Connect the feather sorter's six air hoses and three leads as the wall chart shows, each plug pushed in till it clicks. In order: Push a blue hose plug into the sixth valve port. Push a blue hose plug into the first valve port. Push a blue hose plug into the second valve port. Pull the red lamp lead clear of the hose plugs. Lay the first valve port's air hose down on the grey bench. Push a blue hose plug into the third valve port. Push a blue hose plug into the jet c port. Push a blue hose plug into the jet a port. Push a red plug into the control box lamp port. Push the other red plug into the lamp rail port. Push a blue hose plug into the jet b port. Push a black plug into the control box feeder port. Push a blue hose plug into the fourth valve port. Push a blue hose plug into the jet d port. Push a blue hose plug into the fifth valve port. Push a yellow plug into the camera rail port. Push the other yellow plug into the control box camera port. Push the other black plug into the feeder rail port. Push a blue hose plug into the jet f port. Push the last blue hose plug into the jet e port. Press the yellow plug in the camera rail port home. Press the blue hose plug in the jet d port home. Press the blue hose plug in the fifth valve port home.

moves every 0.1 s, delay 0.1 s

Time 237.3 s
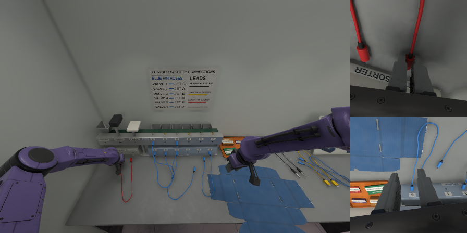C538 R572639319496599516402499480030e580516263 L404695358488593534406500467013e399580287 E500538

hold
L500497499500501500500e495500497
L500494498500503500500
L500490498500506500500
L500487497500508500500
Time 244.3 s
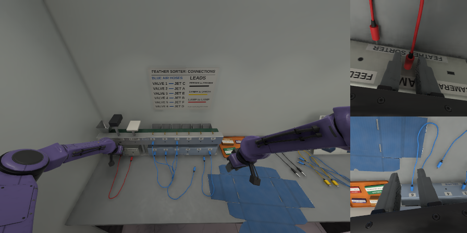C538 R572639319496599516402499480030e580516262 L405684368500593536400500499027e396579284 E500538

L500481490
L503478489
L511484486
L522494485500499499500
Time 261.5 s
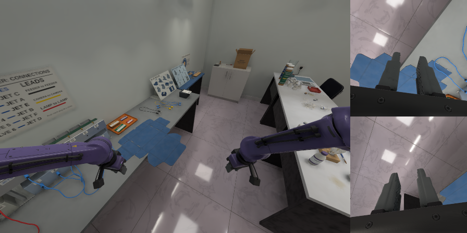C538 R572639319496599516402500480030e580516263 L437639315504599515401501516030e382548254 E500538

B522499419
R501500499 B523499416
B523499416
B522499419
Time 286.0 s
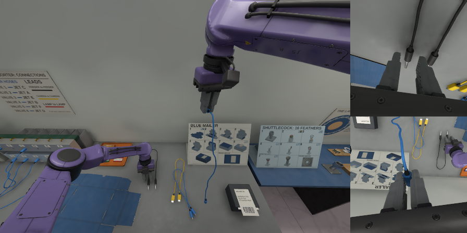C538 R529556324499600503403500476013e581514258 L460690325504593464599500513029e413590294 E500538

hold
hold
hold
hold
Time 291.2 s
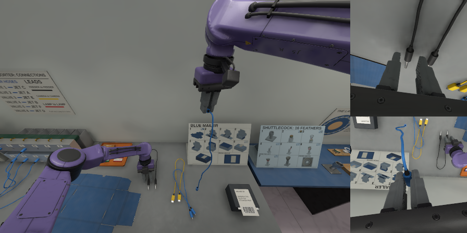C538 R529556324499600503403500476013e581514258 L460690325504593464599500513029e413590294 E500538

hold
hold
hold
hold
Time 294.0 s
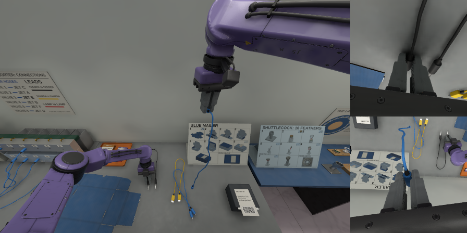C538 R529555324499600503403500476013e581514258 L460695324504593464599500512013e414594293 E500538

hold
hold
hold
hold
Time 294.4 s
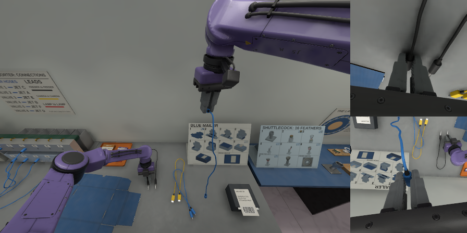C538 R529555324499600503403500476013e581514258 L460695324504593464599500512013e414594293 E500538

hold
hold
hold
hold
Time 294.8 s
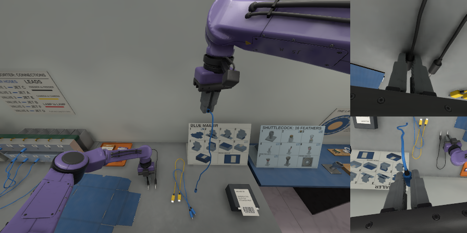C538 R529555324499600503403500476013e581514258 L460695324504593464599500512013e414594293 E500538

hold
hold
hold
hold
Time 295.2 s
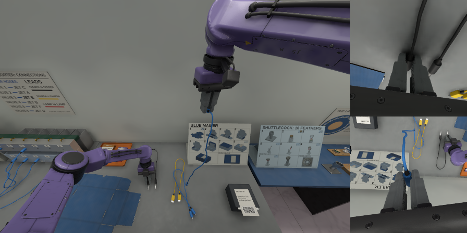C538 R529555324499600503403500476013e581514258 L460695324504593464599500512013e414594293 E500538

hold
hold
hold
hold
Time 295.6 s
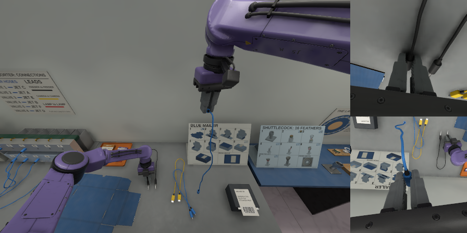C538 R529555324499600503403500476013e581514258 L460695324504593464599500512013e414594293 E500538

hold
hold
hold
hold
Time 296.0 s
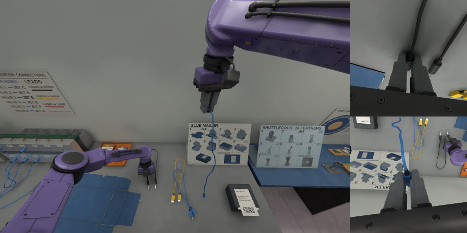C538 R529555324499600503403500476013e581514258 L460695324504593464599500512013e414594293 E500538

hold
hold
hold
hold
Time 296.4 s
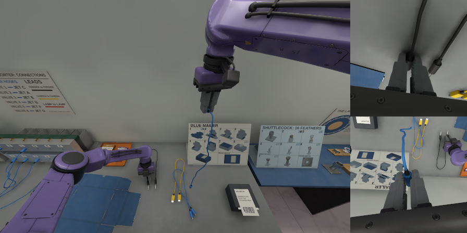C538 R529555324499600503403500476013e581514258 L460695324504593464599500512013e414594293 E500538

hold
hold
hold
hold
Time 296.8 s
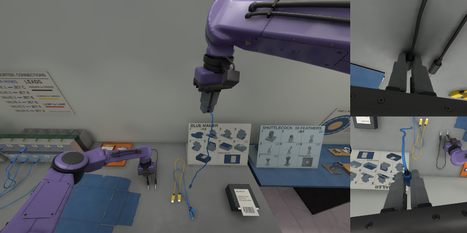C538 R529555324499600503403500476013e581514258 L460695324504593464599500512013e414594293 E500538

hold
hold
hold
hold
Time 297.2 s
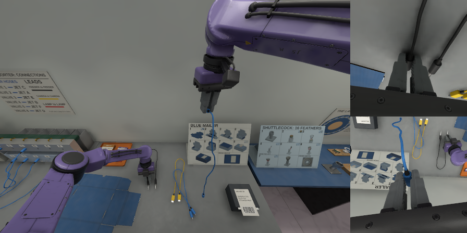C538 R529555324499600503403500476013e581514258 L460695324504593464599500512013e414594293 E500538

hold
hold
hold
hold
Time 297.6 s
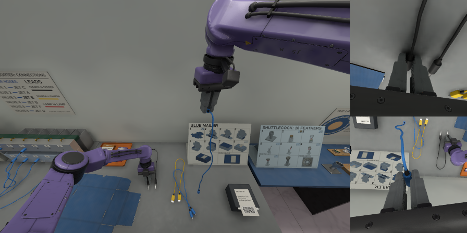C538 R529555324499600503403500476013e581514258 L460695324504593464599500512013e414594293 E500538

hold
hold
hold
hold
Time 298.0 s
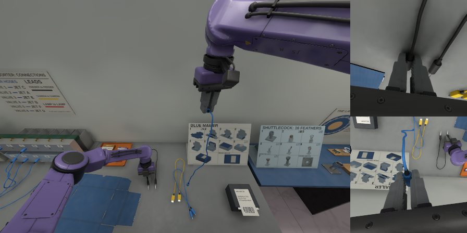C538 R529555324499600503403500476013e581514258 L460695324504593464599500512013e414594293 E500538

L500493501500498500500
L501484502501496500500
L501472505502494500500
L501464507502492500500
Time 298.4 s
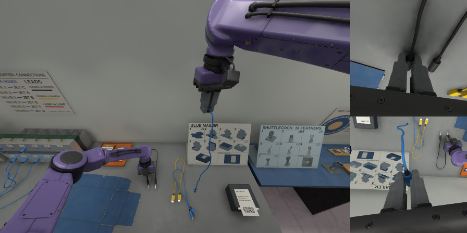C538 R529556324499600503403500476013e581514258 L460693324505593465599500515013e413592293 E500538

L501456509502488500500
L501452510502485500500
L500450512502482501500e483472493
L499451514502481501500
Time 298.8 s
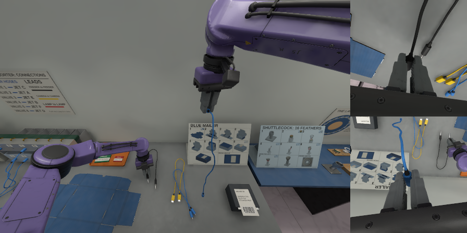C538 R529556324499600503403500476013e581514258 L460678327509595469596500528013e408582292 E500538

L498454515502479501500
L498458515502479501500
L498460514501478501500
L498460514501478502500
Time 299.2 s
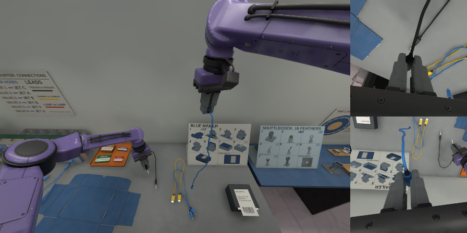C538 R529556324499600503403500476013e581514258 L460662333515596475585500552013e403573289 E500538

L497461513502478502500
L496462512502478502500e492480490
L496463511502479502500
L496462510501478502500
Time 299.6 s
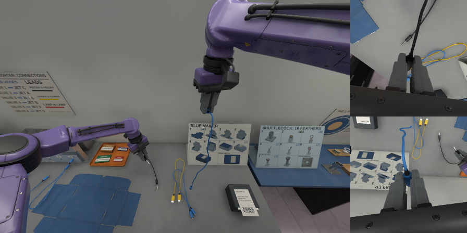C538 R529556324499600503403500476013e581514258 L459647338519597483568500574013e400564285 E500538

L497461507501478502500
L498460504501478502500
L498460502501479503500
L497460501501479503500e497478486
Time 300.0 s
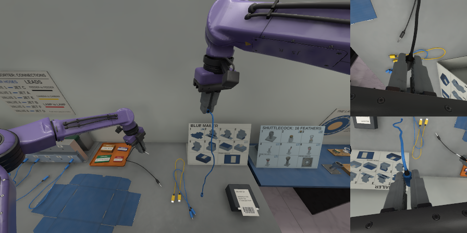C538 R529556324499600503403500476013e581514258 L458633340521597490544500590013e398556281 E500538

L494460500500478503500
L492460499500478503500
L491461499500478504500
L490462498500479504500
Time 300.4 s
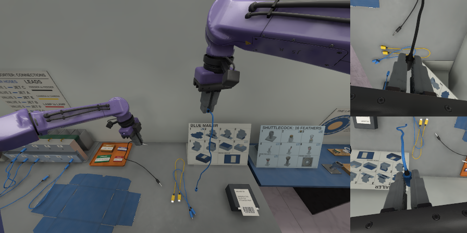C538 R529556324499600503403500476013e581514258 L456618341519598497518500598013e397547275 E500538

L490463497500479504500
L489463496499479504500e501481484
L489463496499478504500
L489463496499478504500
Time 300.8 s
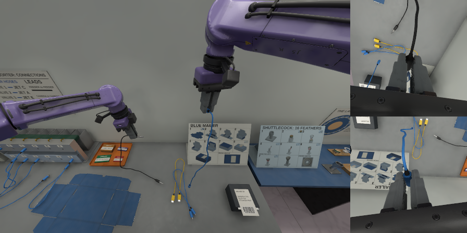C538 R529556324499600503403500476013e581514258 L452604340515599501491500600013e397539269 E500538

L489464496499478503500
L490465496499478503500
L490467497499478503500
L491467497499478503500
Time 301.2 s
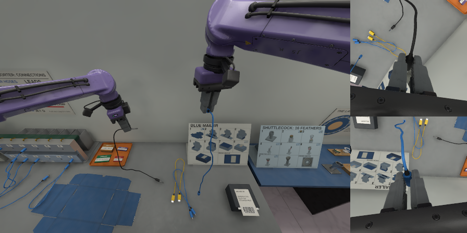C538 R529556324499600503403500476013e581514258 L448591338510599504463500593013e399532263 E500538

L491468497499478502500e509486489
L491470496498478502500
L491470495498479502500
L491470495498479502500
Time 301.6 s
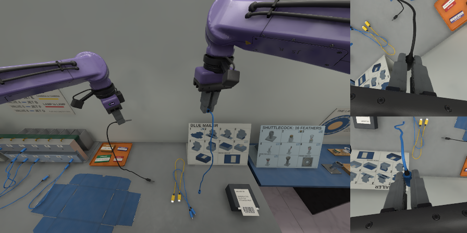C538 R529555324499600503403500476013e581514258 L445579337506600505439500579013e403526259 E500538

L491470495499478501500
L491470495499478501500
L492470495499478501500
L492470495498478501500
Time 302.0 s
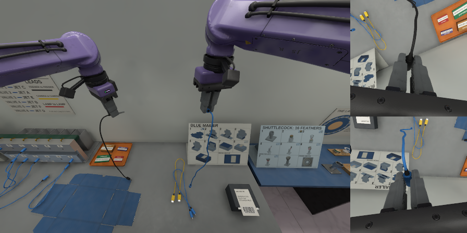C538 R529555324499600503403500476013e581514258 L441568336503600504419500559013e408521255 E500538

L492471495498478501500
L492473494498479501500
L493476495499481501500e510493495
L494481496499484500500
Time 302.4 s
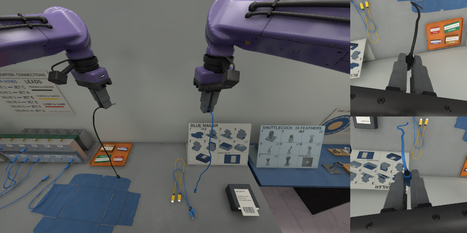C538 R529555324499600503403500476013e581514258 L438557334501600503406500534013e414516252 E500538

L495486497499488500500
L496490498499491500500
L498494498
hold
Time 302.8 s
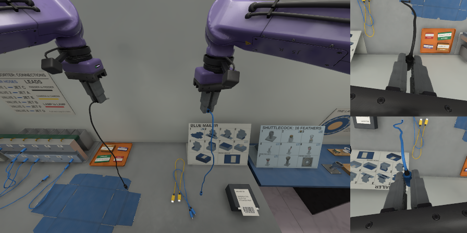C538 R529556324499600503403500476013e581514258 L437552333501600502402500518013e416515251 E500538

hold
L500500500500500500500
L500500500
hold
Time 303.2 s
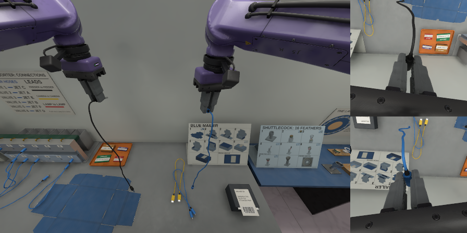C538 R529556324499600503403500476013e581514258 L436551333501600502401500516013e417515251 E500538

hold
hold
hold
hold
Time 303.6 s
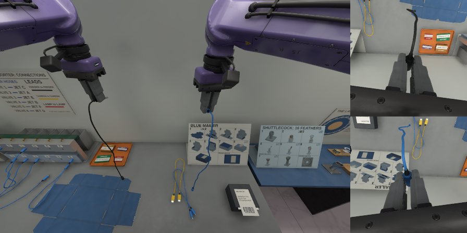C538 R529556324499600503403500476013e581514258 L436551333501600502401500516013e417515250 E500538

hold
hold
hold
hold
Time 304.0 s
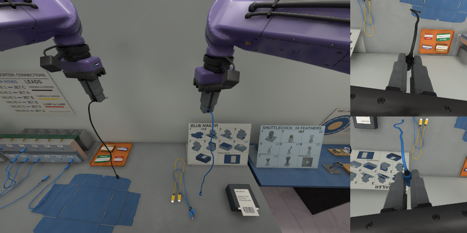C538 R529556324499600503403500476013e581514258 L436551333501600502401500516013e417515251 E500538

hold
hold
hold
hold
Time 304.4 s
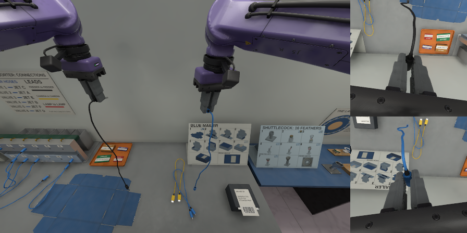C538 R529556324499600503403500476013e581514258 L436551333501600502401500516013e417515251 E500538

hold
hold
hold
hold
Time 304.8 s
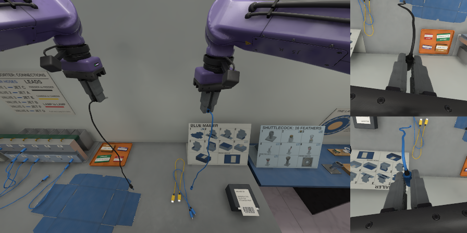C538 R529556324499600503403500476013e581514258 L436551333501600502401500516013e417515251 E500538

hold
hold
hold
hold
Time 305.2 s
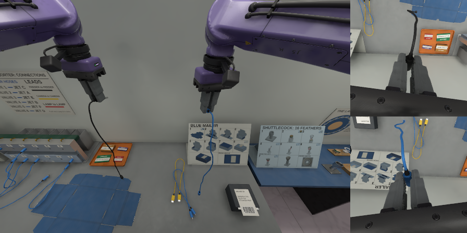C538 R529556324499600503403500476013e581514258 L436551333501600502401500516013e417515251 E500538

hold
hold
hold
hold
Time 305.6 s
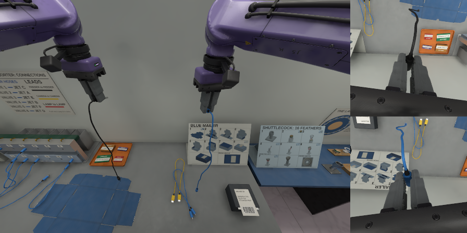C538 R529556324499600503403500476013e581514258 L436551333501600502401500516013e417515251 E500538

hold
hold
hold
hold
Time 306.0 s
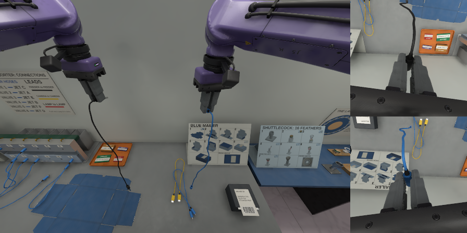C538 R529556324499600503403500476013e581514258 L436551333501600502401500516013e417515251 E500538

hold
hold
hold
hold
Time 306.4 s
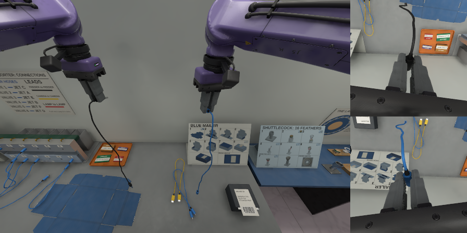C538 R529556324499600503403500476013e581514258 L436551333501600502401500516013e417515251 E500538

hold
hold
hold
B497500505
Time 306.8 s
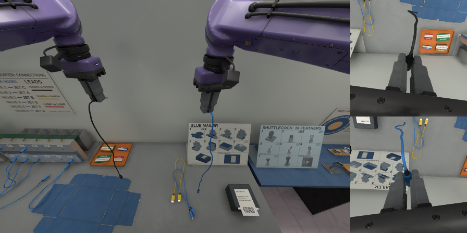C538 R529556324499600503403500476013e581514258 L436551333501600502401500516013e417515251 E500538

B491500514
B484500525
R498498496 B478499536
B472499546
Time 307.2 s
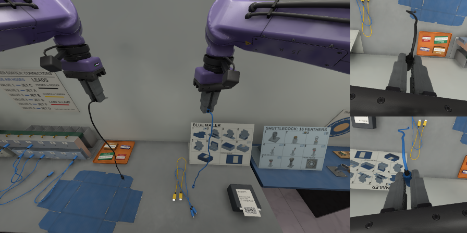C538 R529556323499600502403499476013e581514257 L436551332500600501401500516013e416514249 E500538

L497498496 B467498554
R499499498 L498499497 B462498560
B458497568
B454497573
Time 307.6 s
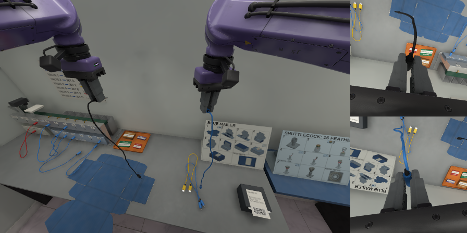C538 R529556324499600503403500476013e581514258 L436551332501600502401501516013e417515250 E500538

R500499498 L500499497501499500500 B451496578
B449496581
B448496583
B447496582
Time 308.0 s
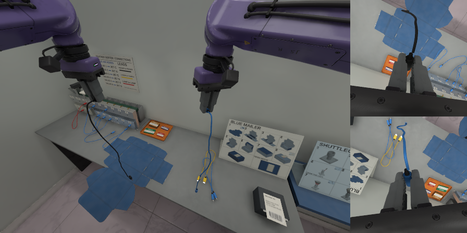C538 R528556324499600503403500476013e581514258 L436551332501600502401500515013e416515249 E500538

B448496582
B449496581
B452496577
B454497572
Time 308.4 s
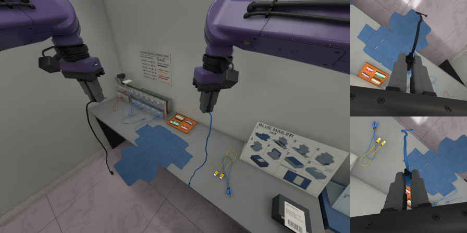C538 R528555324499600503403500476013e581514258 L436551332501600503401501515013e416515250 E500538

R501500500 B458497566
B463497559
B468498551
R502501502 L503500502 B473498540
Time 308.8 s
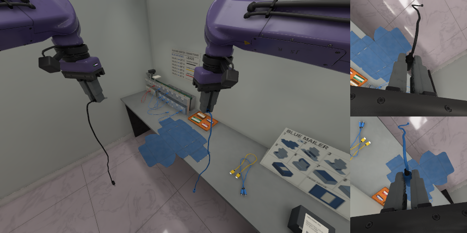C538 R528555324499600503403500476013e581514259 L436551332501600503401501515013e417515250 E500538

L503500503 B479499532
R503501502 B486499523
L502501503 B493499512
R502501502 L502501503499501501500 B499499508
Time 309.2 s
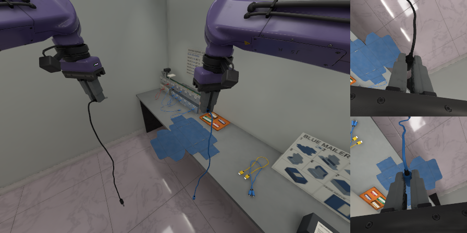C538 R529555324499600503403500476013e581514259 L436551333501600503401500515013e417515251 E500538

B503499514
B507499529
R499500501 B510500544
R496499500 L496500499500499499500 B513500557
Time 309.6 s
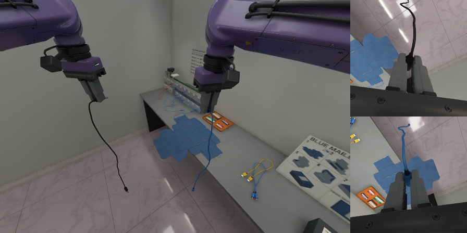C538 R529556323499600503403499476013e580514258 L436551332500600502401499516013e416514250 E500538

B516500566
B518501573
L499501501 B519501580
B520501583
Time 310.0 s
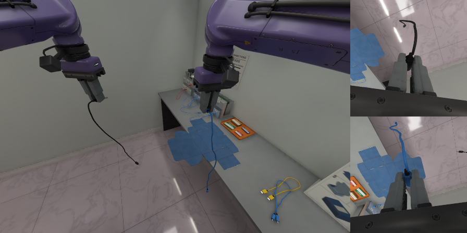C538 R529555324499600503403500476013e581514258 L436551332501600502401500515013e417514250 E500538

L499500499 B520501582
B519501580
B517501574
B515501565
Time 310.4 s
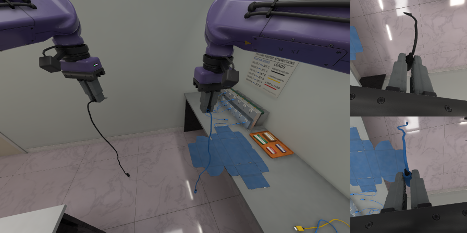C538 R528556324499600503403500476013e581514258 L436551332501600502401500515013e416515250 E500538

B513500553
L503499499 B510500540
B507500525
B504500511
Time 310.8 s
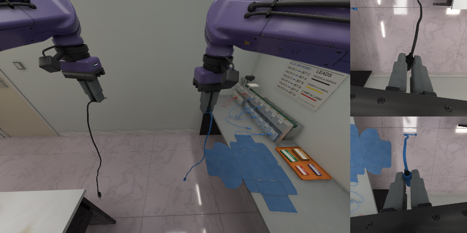C538 R529555324499600503403500476013e581514258 L436551332501600502401501515013e417515250 E500538

R502500499 L502499499 B507500501
B515500498
R502500501 B526500500
L501502506 B537500503
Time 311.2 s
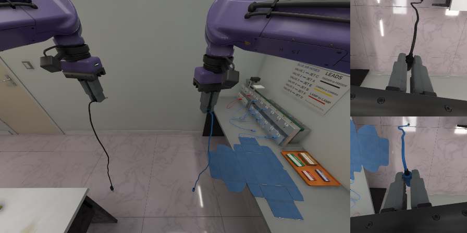C538 R529555324499600503403500476013e581514260 L436551333501600502401500515013e417515252 E500538

B547500504
B555500503
B561500503
L501500500500501500500 B566501503
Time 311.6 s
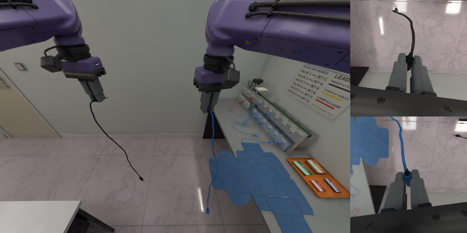C538 R529555324499600503403500476013e581514258 L436551333501600502401500515013e417515251 E500538

L501499499 B569501503
B570501502
B570501501
B569501500
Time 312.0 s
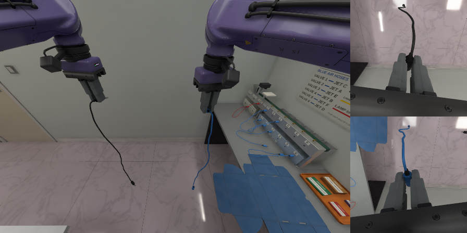C538 R529555324499600503403500476013e581514258 L436551333501600502401500516013e417515251 E500538

B566501499
B560500499
B553500499
B545500499
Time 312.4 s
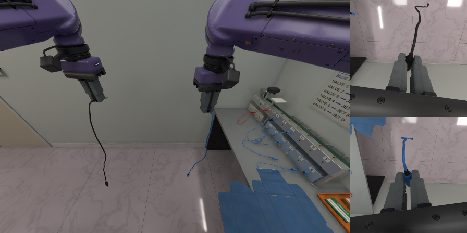C538 R529556323499600502403500476013e581514257 L436551332501600502401500516013e417514249 E500538

B535501500
B525501500
B514500499
hold
